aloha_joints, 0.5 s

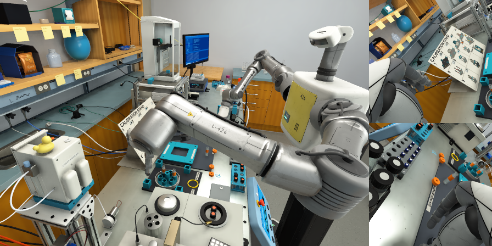R joints 16 102 -55 137 90 -20 -43, 379 -387 79, 11 -6 -99, 29 96 -3, 14, tips 15 29 134, 16 73 135, 6 46 80, -11 44 71. L joints 68 72 -50 83 121 -59 -39, 725 334 352, 13 -23 -96, -50 83 -26, 104, tips 9 10 133, 25 -112 135, 6 -113 135, -11 -113 131. Torso joints 857. Base. Camera 577 830 731, 4 -89 -46, -100 -6 3
[1.195, 1.263, -0.877, 1.452, 2.120, -1.037, -0.674, 1.00, 0.009, 0.010, 0.133, 0.025, -0.112, 0.135, 0.006, -0.113, 0.135, -0.011, -0.113, 0.131, 0.286, 1.786, -0.968, 2.386, 1.565, -0.352, -0.751, 0.14, 0.015, 0.029, 0.134, 0.016, 0.073, 0.135, 0.006, 0.046, 0.080, -0.011, 0.044, 0.071, 0.857, 0.000, 0.000, 0.000]

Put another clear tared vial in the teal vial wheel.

[1.195, 1.261, -0.877, 1.450, 2.120, -1.037, -0.675, 1.00, 0.009, 0.010, 0.133, 0.025, -0.112, 0.135, 0.006, -0.113, 0.135, -0.011, -0.113, 0.131, 0.186, 1.849, -1.031, 2.363, 1.582, -0.236, -1.011, 0.14, 0.015, 0.028, 0.135, 0.016, 0.072, 0.135, 0.006, 0.047, 0.080, -0.011, 0.043, 0.071, 0.857, 0.000, 0.000, 0.000]
